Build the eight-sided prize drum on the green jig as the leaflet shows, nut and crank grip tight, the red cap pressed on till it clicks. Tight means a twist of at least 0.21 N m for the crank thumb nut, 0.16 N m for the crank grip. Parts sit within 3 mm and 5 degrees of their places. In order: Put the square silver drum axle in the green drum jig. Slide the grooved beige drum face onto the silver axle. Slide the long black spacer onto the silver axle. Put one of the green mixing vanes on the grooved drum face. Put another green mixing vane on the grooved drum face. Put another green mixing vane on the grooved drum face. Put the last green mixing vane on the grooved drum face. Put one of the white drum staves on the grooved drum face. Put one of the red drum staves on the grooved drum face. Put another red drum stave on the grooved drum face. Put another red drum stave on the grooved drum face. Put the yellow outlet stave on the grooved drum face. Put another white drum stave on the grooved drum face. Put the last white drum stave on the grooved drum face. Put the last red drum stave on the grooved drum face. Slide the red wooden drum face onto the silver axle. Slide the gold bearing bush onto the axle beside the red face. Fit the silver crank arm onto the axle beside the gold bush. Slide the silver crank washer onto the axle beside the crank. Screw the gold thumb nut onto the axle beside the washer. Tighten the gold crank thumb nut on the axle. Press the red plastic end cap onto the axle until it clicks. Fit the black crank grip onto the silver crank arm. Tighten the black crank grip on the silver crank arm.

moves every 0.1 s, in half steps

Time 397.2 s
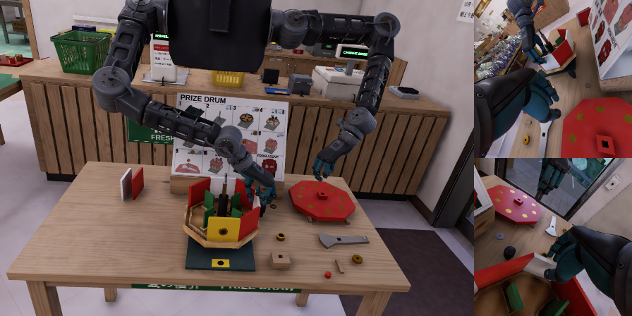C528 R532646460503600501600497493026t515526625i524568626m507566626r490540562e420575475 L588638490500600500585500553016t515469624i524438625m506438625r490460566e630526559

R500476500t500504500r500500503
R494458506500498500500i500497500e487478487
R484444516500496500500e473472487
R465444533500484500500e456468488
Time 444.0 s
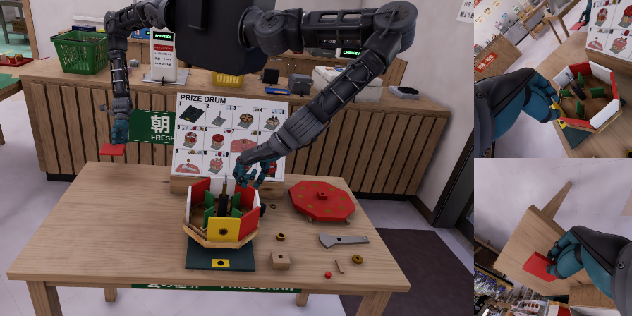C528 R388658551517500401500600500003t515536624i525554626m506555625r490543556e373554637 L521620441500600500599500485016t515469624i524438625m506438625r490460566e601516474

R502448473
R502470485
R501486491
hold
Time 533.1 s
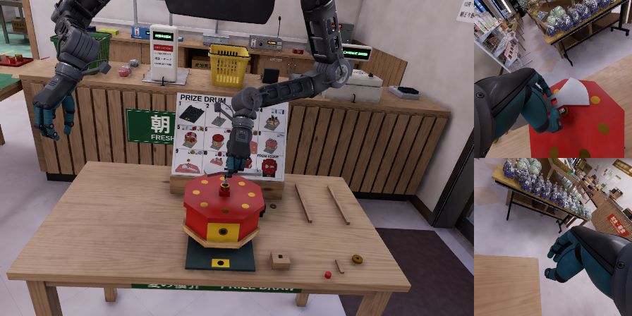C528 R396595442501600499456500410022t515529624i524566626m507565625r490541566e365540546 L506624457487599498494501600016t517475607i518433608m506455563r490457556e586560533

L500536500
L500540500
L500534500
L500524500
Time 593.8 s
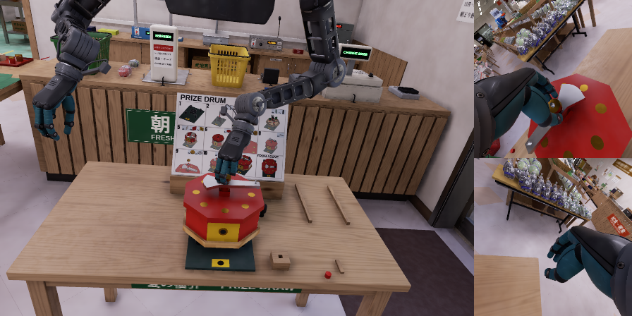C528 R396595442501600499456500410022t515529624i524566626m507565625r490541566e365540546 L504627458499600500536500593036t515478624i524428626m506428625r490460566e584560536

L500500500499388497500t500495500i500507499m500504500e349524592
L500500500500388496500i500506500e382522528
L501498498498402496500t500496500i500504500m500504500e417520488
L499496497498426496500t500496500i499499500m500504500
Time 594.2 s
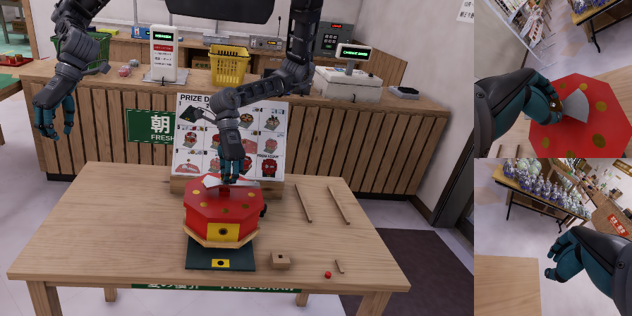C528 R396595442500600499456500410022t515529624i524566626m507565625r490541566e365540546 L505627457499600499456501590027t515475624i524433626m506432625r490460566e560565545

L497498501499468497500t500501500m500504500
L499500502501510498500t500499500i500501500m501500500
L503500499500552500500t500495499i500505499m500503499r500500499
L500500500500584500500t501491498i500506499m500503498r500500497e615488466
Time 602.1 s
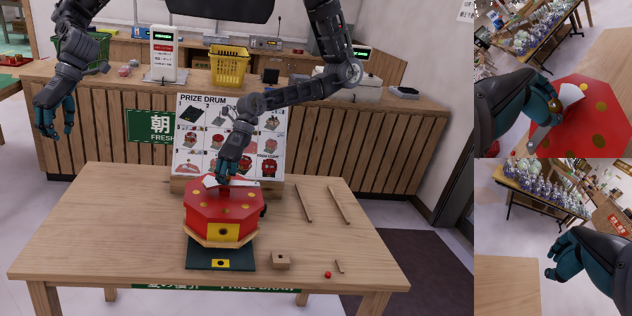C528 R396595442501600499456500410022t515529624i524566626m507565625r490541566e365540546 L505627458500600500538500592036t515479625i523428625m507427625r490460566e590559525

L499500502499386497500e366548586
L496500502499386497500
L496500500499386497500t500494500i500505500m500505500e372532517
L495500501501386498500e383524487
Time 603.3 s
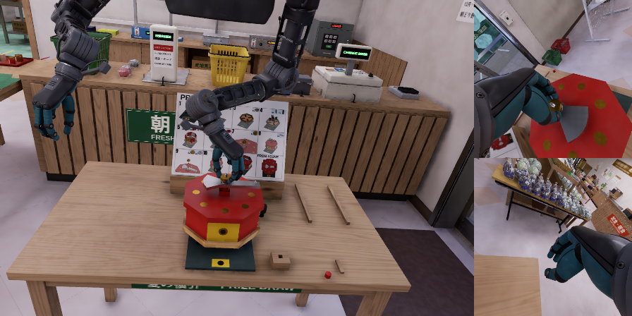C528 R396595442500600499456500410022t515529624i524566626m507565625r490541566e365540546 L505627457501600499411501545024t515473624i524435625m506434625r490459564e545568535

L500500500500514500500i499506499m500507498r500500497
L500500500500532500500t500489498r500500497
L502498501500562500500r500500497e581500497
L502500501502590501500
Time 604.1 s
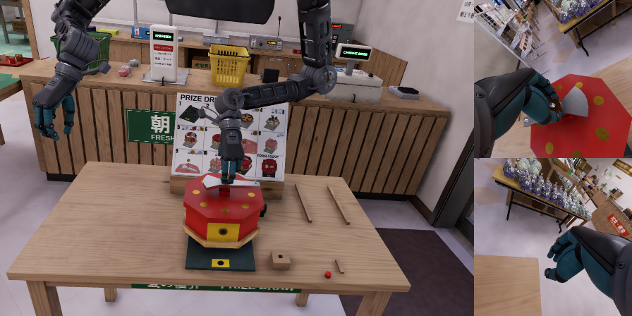C528 R396595442501600499456500410022t515529624i524566626m507565625r490541566e365540546 L504627457501600499488501599024t515473624i524435625m506434626r490459557e579564529

L502500501502614501500e620442415
L500500500502614501500
L503500499502610501500
L503500499501606503500
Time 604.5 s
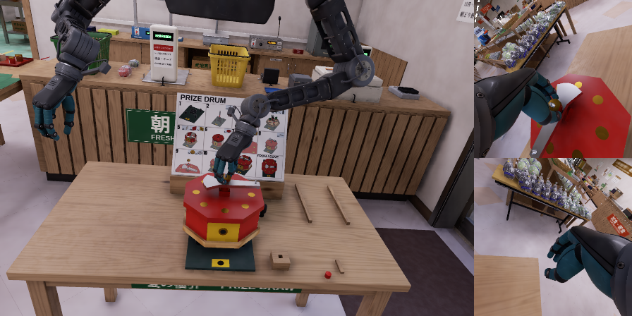C528 R396596442501600499456500410022t515529624i524566626m507565625r490541566e365540546 L505627458502600499562500578024t515473624i524435625m506434626r490458556e600552510

L501500498501596503500
L501500498502586501500
L501500498502578501500
L502500497502572501500
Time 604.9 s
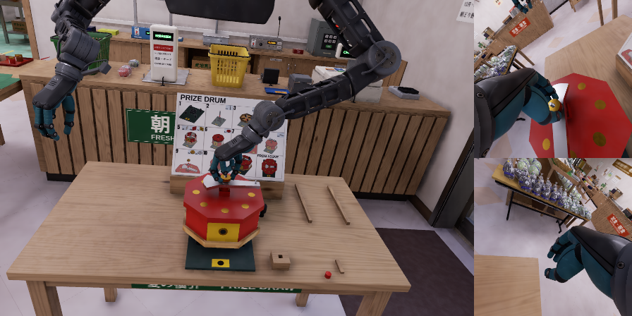C528 R396595442500600499456500410022t515529624i524566626m507565625r490541566e365540546 L505628458501600499596499527024t514473624i523435625m506434626r490458556e605539488

L502500497502566501500t499489497m500507497r500499500
L500500496503564499500
L500500496501568498500
L500500496501574498500
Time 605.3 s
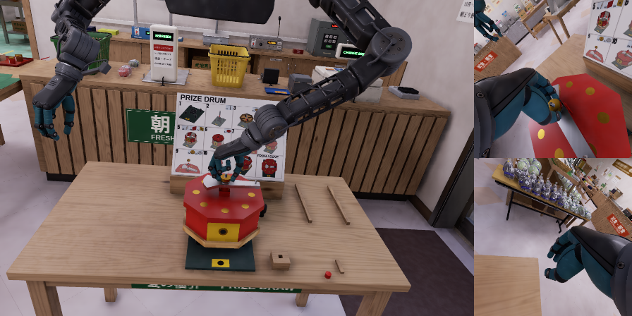C528 R396595442500600499456500410022t515529624i524566626m507565625r490541566e365540546 L505628458501600499598499482024t514473624i524435625m507434625r490457556e600531471

L499500497502584501500
L499500497502596501500
L499498497500606500500
L498498496500612500500e413504447
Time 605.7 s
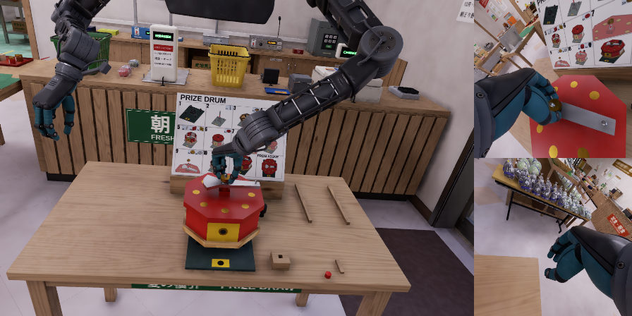C528 R396595442500600499456500410022t515529624i524566626m507565625r490541566e365540546 L505628458500600499568499426024t514473624i524435625m507434625r490457556e589531462

L498500496501614498500
L497500498501614498500
L497498498501614498500e402494458
L497498498498614499500
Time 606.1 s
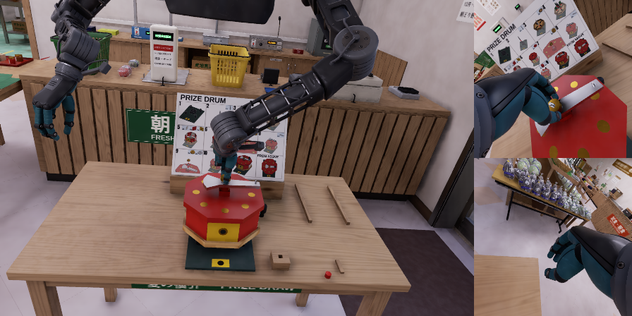C528 R396595442500600499456500410022t515529624i524566626m507565625r490541566e365540546 L505628458500600499505499400024t514473624i524435625m507434625r490457556e571531453

L497500498498614499500
L496500500499614497500e413484479
L496498500499614497500e428492488
L497498501500612500500
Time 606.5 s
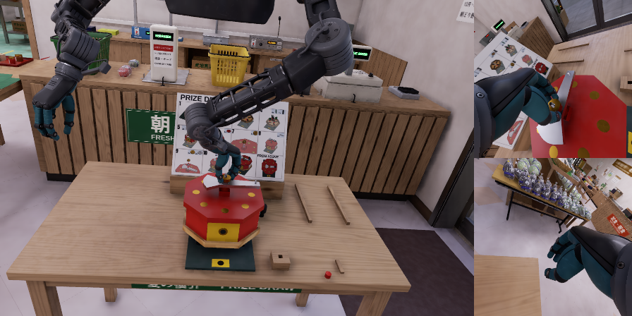C528 R396595442500600499456500410022t515529624i524566626m507565625r490541566e365540546 L505628457500600499426499433024t514473624i524435625m507434625r490457556e555529448

L497500501500592500500
L497498501498566499500t498488497m500506498
L497498501498536499500
hold
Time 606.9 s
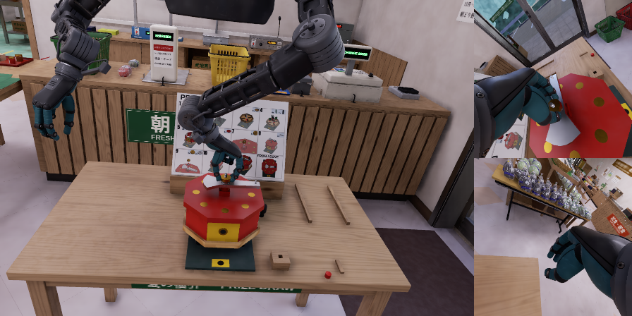C528 R396595442500600499456500410022t515529624i524566626m507565625r490541566e365540546 L505628457500600499403500476024t514474624i524435625m507434625r490457556e549527447

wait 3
Lt499493499i500503500m500504499
Lt500499500i500501500m500501500
Lt500502500i500498500m500498500
Lt500504500i500496500m500496500
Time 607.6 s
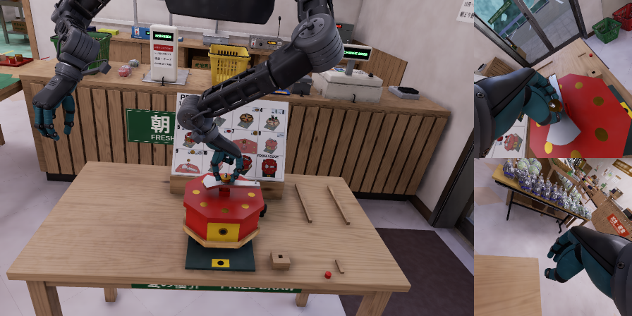C528 R396595442500600499456500410022t515529624i524566626m507565625r490541566e365540546 L505628457500600499403500477027t514475624i524434625m507432626r490457556e549527447

Lt500505500i500495500m500495500
Lt500503500
Lr500501502
Lt501500500i500498500r500502506
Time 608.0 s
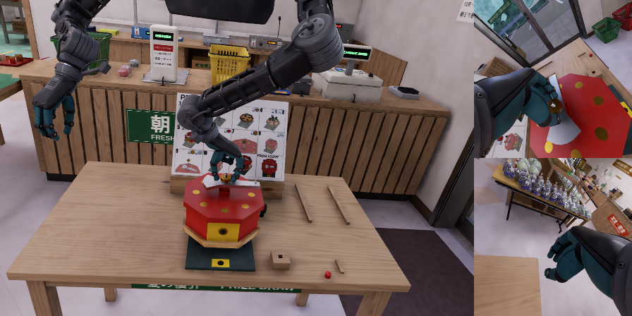C528 R396595442500600499456500410022t515529624i524566626m507565625r490541566e365540546 L505627457500600499403500477035t514479624i524429625m507428626r490458557e549527447

L500500500500494500500r500503507
L500500500500476500500r500502506
L501500498500448500500r500501504
L501500498500416500500r500500503
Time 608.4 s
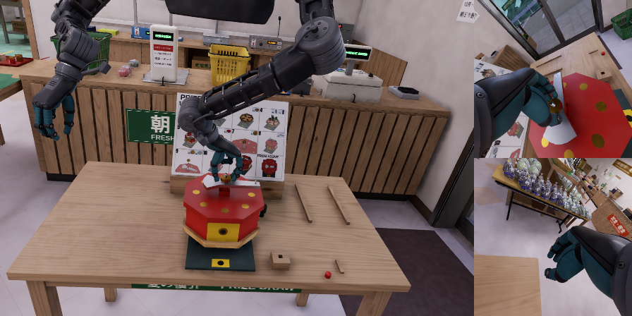C528 R396595442500600499456500410022t515529624i524566626m507565625r490541566e365540546 L505627457500600499411499454036t514479624i524428625m507428626r490460564e551528448

L503500499500394500500
L503500499501384498500
L503502499502382501500e577514522
L500502500502382501500
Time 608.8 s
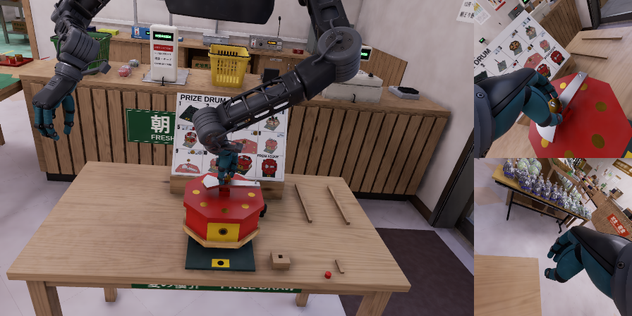C528 R396595442501600499456500410022t515529624i524566626m507565625r490541566e365540546 L505628457501600499472499404036t514479624i524428625m507428626r490460566e564533452

L502500501500382500500
L502500501500380500500e600506543
L502500501499380502500
L502500501499382502500
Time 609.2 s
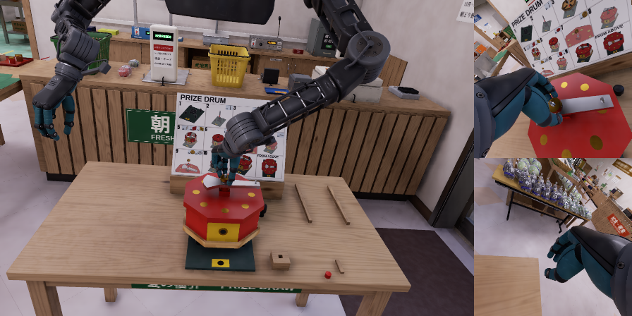C528 R396595442501600499456500410022t515529624i524566626m507565625r490541566e365540546 L505628457501600499553499415036t514479624i524428625m507428626r490460566e583534460

L501500503499386502500e588492556
L499500502499394502500
L499498502499406502500
L498498503499420502500
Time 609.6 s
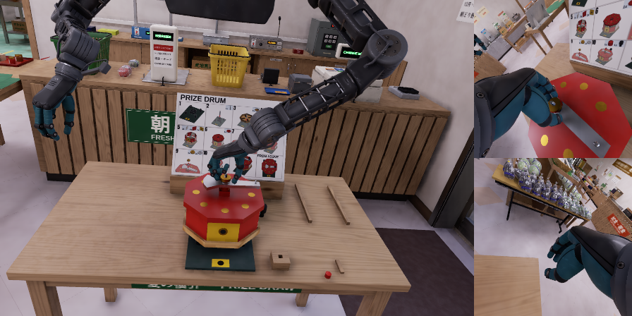C528 R396596442501600499456500410022t515529624i524566626m507565625r490541566e365540546 L505628457502600500596499471036t514479624i524428625m507428626r490460566e598533471

L499498502498432503500
L499500502499440502500
L498500503499442502500
L497500505500438500500
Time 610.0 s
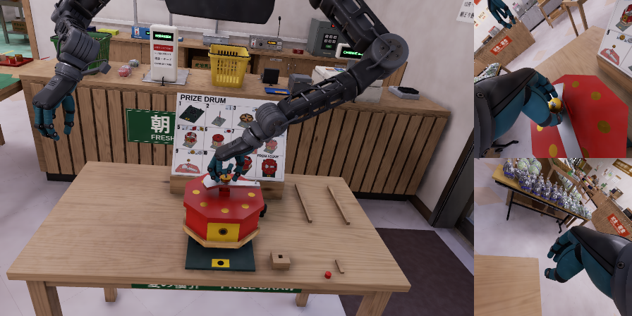C528 R396595442501600499456500410022t515529624i524566626m507565625r490541566e365540546 L505628457500600500599500514036t514479624i524428625m507428626r490460566e604535480

L498500503500432500500
L499500502500424500500
L497500501498414499500
L499500502498400499500
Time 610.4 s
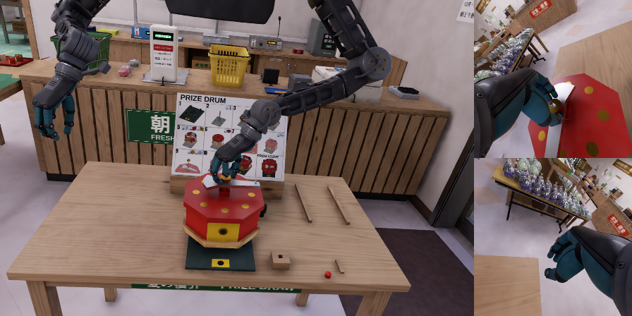C528 R396595442501600499456500410022t515529624i524566626m507565625r490541566e365540546 L505628458500600500582499557036t514479624i524428625m507428626r490460566e604546500

L500500500498390499500t501495500i500505500m499506500e440572630
L500502500498384499500
L498500499498390499500t500495500i500505500m500506500
L499500502498414499500t500495500i500505500m500506499e414544572
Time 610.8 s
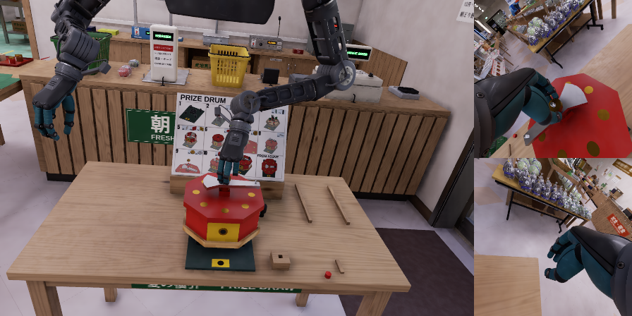C528 R396595442501600499456500410022t515529624i524566626m507565625r490541566e365540546 L505627458499600500519500598027t515475625i524432626m506433626r490460566e589560525

L499500502499452497500t500501500i500506500m500501499
L500500500499498497500t501497499i499501499m500502499
L497500501500542500500t502492498i499502499m500503499r500500499
L500500500500582500500t502489498i499503499m500504499r500500497
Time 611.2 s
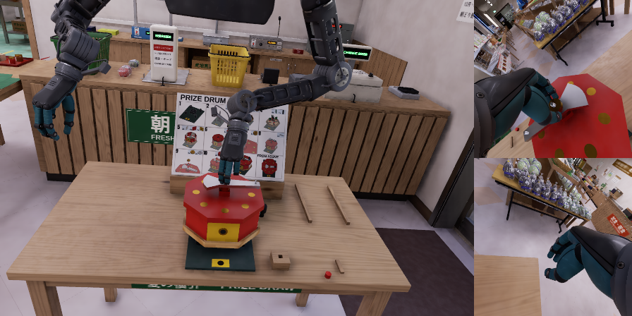C528 R396595442501600499456500410022t515529624i524566626m507565625r490541566e365540546 L505628458500600499518501598025t515474624i524433625m506435625r490460565e586561526

L500500500500604500500t501491498e592442403
L497500501500612500500i499505499m500504499r500500497
L499500502502608501500t500490498m500505499r500500497
L499500502502600501500t500489497i499506498m500505498
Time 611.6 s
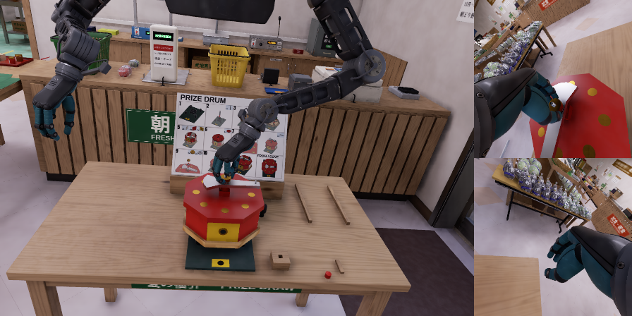C528 R396596442500600499456500410022t515529624i524566626m507565625r490541566e365540546 L505628458501600499581500559024t515473624i523434626m506435626r490460561e602549506

L500500500503590502500r500500497
L500500500503580502500r500499497
L500500500502570501500
L500500500500564500500
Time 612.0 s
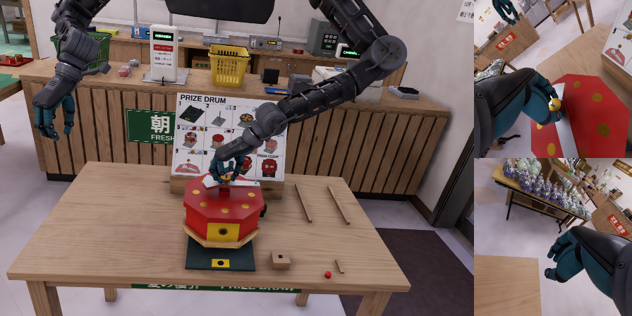C528 R396595442500600499456500410022t515529624i524566626m507565625r490541566e365540546 L505628458500600499600500509023t515473624i523434625m506435625r490459558e604537483

L500500500502562501500r500499498
L500500500503562499500
L500500500501566498500
L500500500500574500500t499490498r500499499
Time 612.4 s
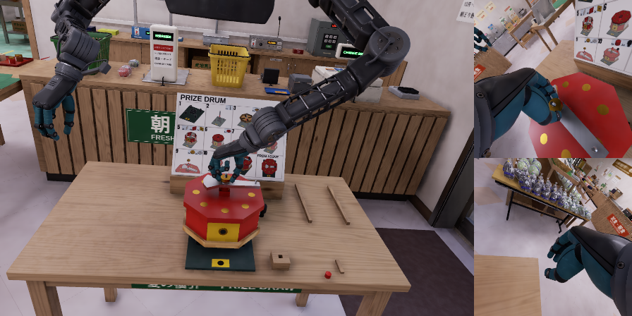C528 R396595442500600499456500410022t515529624i524566626m507565625r490541566e365540546 L505628457501600499596499471023t515473624i523433625m506435625r490458556e598531470

L500500500502586501500
L500500500503602499500
L500500500501612498500
L500500500500618500500e407502445
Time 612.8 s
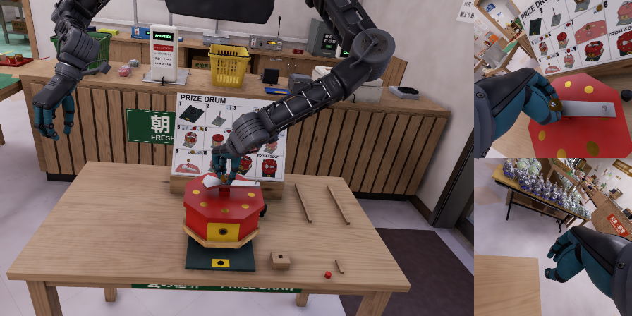C528 R396595442500600499456500410022t515529624i524566626m507565625r490541566e365540546 L505628457500600500548499412023t514473624i523433625m506435625r490457555e586533461

L500500500500618500500
L500500500500618500500
L500500500498618499500e403490464
L500500500498618499500
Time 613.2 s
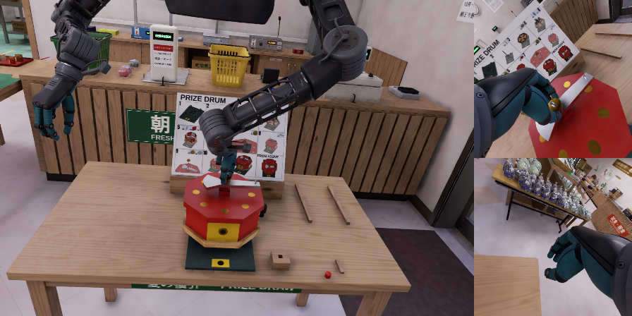C528 R396595442500600499456500410022t515529624i524566626m507565625r490541566e365540546 L505628457500600499467499406024t514473624i523434625m506435625r490457555e567532452

L498500499498618499500
L500500500501618498500
L500500500501618498500e442494492
L500500500498616499500
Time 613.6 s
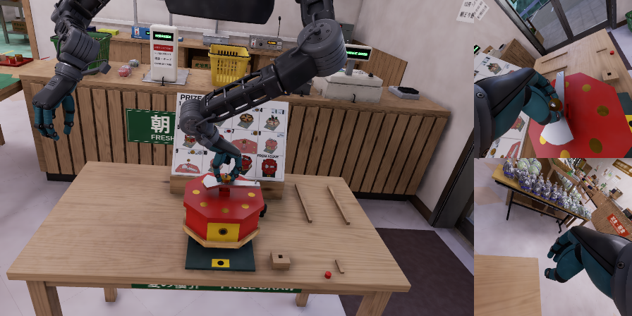C528 R396595442500600499456500410022t515529624i524566626m507565625r490541566e365540546 L505628457500600500408500460023t514473624i523434625m506435625r490457555e552530448

L500500500498606499500
L498500499500580500500
L498500499500552500500e490494497
L501500498500524500500
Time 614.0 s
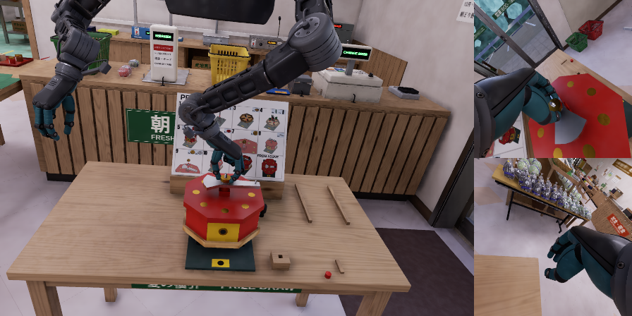C528 R396596442500600499456500410022t515529624i524566626m507565625r490541566e365540546 L505628457500600499400500508024t514473624i523434625m506435625r490457555e547527447

L500500500
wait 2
Lt500494498i500504499m500503499
Lt500499500i500501500m500501500
Lt500502500i500498500m500498500
Lt500504500i500496500m500496500
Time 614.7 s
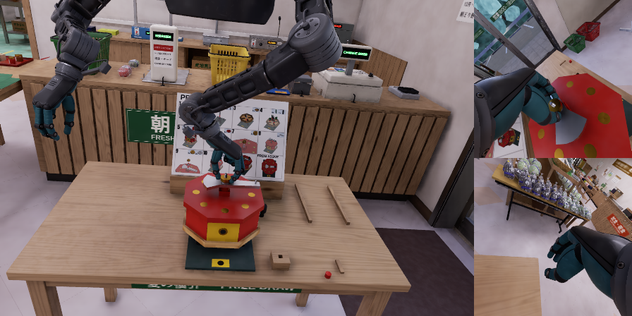C528 R396595442501600499456500410022t515529624i524566626m507565625r490541566e365540546 L505628457501600499401501511026t513474624i524433625m506434625r490457555e547527447

Lt500505500i500494500m500493500r500501502
Lt501504500i500496500m500494500r500501505
Lm500497500r500501505
Lr500501506
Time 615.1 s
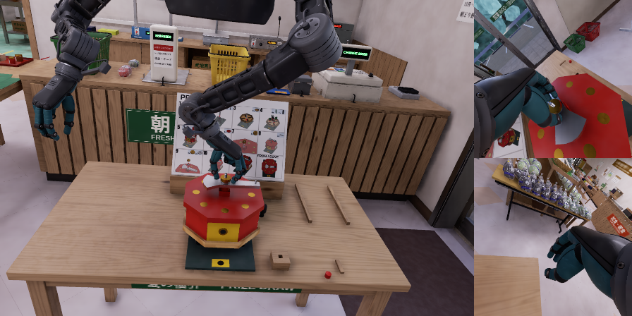C528 R396595442500600499456500410022t515529624i524566626m507565625r490541566e365540546 L505628457500600499401501511036t514479624i524428625m506427625r490458560e547527447

L500500500500494500500t501500500r500501505
L500500500500478500500r500501504
L500500500500452500500r500501503
L500500500500422500500
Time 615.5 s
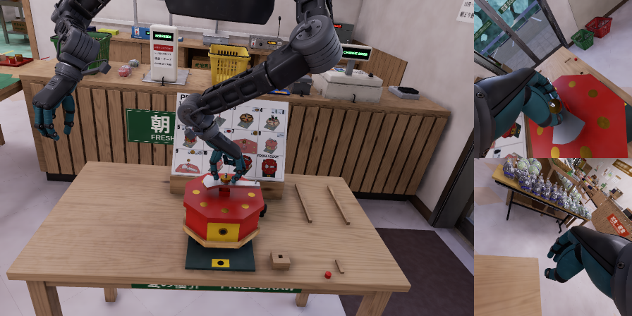C528 R396595442500600499456500410022t515529624i524566626m507565625r490541566e365540546 L505628457500600499400500495036t515479624i524428625m506427625r490460565e549529448

L501500498500400500500r500500501
L503500499500388500500
L503500499500386500500
L500500500500386500500e564516521
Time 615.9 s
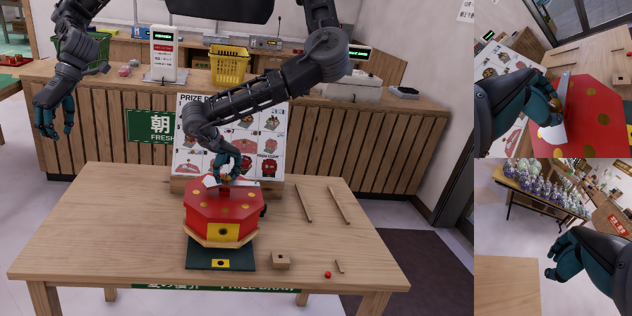C528 R396595442501600499456500410022t515529624i524566626m507565625r490541566e365540546 L505628457501600499430500429036t515479624i524428625m506427625r490460566e558534452

L500500500500386500500
L501500498500386500500
L503502499500386500500e588508536
L502500501499386502500
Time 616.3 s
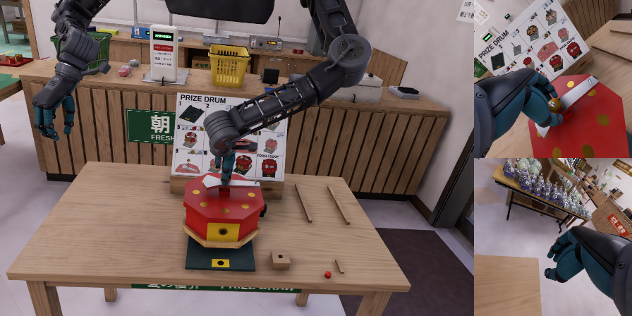C528 R396595442501600499456500410022t515529624i524566626m507565625r490541566e365540546 L505628457502600499503499400036t515479624i524428625m506427625r490460566e573537458

L502500501499388502500
L501500503499388502500e593498555
L499500502499388502500
L499498502499394502500
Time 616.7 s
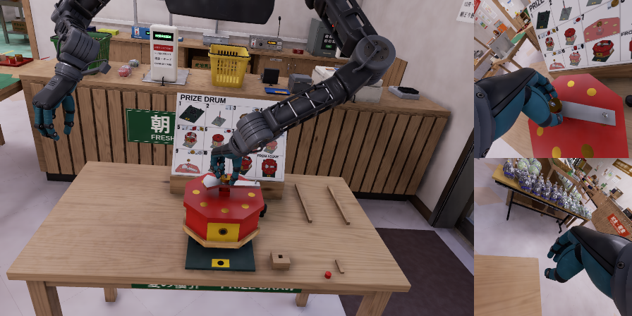C528 R396595442501600499456500410022t515529624i524566626m507565625r490541566e365540546 L505628457502600500574498432036t515479624i524428625m506427625r490460566e591537468

L501500503499404502500
L499500502498418503500
L498500503498428503500
L498498503499436502500
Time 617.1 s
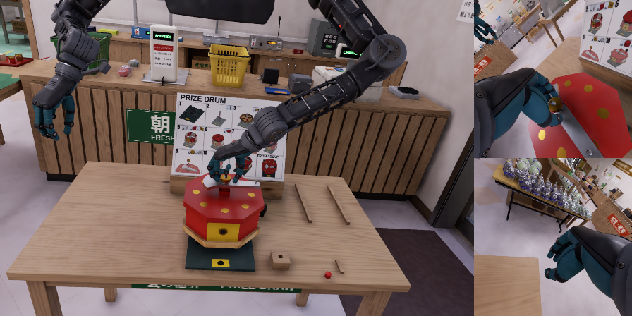C528 R396595442501600499456500410022t515529624i524566626m507565625r490541566e365540546 L505628457501600500599499487036t515479624i524428625m506427625r490460566e602536478

L498498503500440500500
L498500503500440500500
L498500503500436500500
L497500501498430499500
